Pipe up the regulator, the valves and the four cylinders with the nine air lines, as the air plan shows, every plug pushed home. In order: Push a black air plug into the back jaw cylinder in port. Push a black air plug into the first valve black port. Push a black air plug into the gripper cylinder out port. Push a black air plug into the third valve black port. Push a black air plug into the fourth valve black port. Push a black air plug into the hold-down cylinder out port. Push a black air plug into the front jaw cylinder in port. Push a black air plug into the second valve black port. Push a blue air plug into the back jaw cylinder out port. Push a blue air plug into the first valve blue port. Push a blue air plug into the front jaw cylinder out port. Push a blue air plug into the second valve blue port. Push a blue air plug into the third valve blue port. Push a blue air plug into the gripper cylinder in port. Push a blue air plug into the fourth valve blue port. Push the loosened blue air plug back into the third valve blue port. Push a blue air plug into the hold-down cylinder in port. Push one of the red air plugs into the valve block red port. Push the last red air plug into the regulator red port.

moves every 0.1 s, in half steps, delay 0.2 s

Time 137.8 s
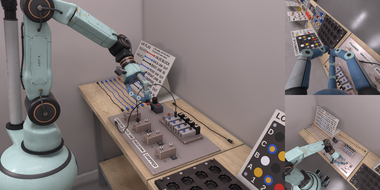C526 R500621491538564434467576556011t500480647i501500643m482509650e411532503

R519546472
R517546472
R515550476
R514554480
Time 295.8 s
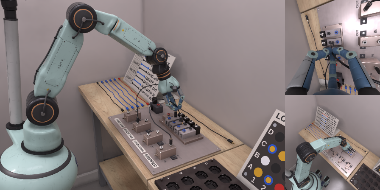C526 R536648530536593490410537524002t500490647i507504647m493505647e443544514

R514500502501500510500
R519500504501500512500
R521500506501500512500
R519500506501500512500
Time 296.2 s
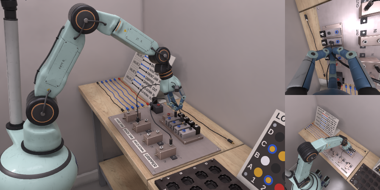C526 R538648531529595491408531524002t500490647i507504647m493505647e447547514

R519498504501500512500
R519498504499500512500
R519500506499500512500
R519500506501500512500
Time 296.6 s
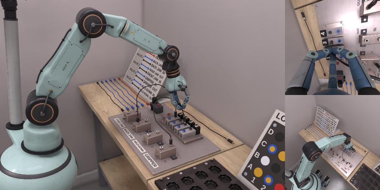C526 R542648532522597491406523524002t500490647i507504647m493505647e453551515

R515500504501500510500
R510500503501498508500
hold
hold
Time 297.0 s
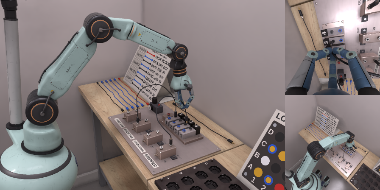C526 R545648533514599492404515524002t500490647i507504647m493505647e458556516

hold
hold
hold
hold
